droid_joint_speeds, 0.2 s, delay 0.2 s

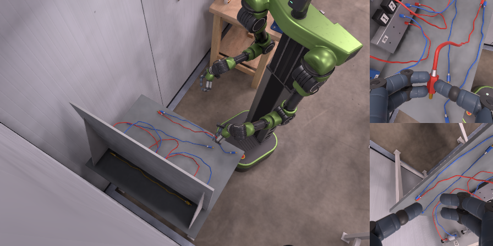R joints -2 -35 135 -32 -79 -63, 357 -255 1064, 57 13 -81, 15 95 26, 24, tips 0 -21 130, 12 20 130, -12 20 131. L joints -3 -4 117 40 -109 46, 495 100 1099, 54 -24 -80, -70 -66 -27, 6, tips 0 12 128, 12 -11 130, -12 -11 129. Torso joints 828. Base. Camera 949 568 2692, -20 -37 -91, -85 53 -3

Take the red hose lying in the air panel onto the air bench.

[0.00, 0.00, 0.00, 0.00, 0.00, 0.00, 0.81, 0.000, 0.000, 0.000, 0.000, 0.000, 0.000, 0.000, 0.000, 0.000, 0.16, -0.01, -0.44, -0.25, -0.02, -0.26, 1.00, 0.000, 0.000, 0.000, 0.000, 0.000, 0.000, 0.000, 0.000, 0.000, 0.000, 0.000, 0.000, 0.00]
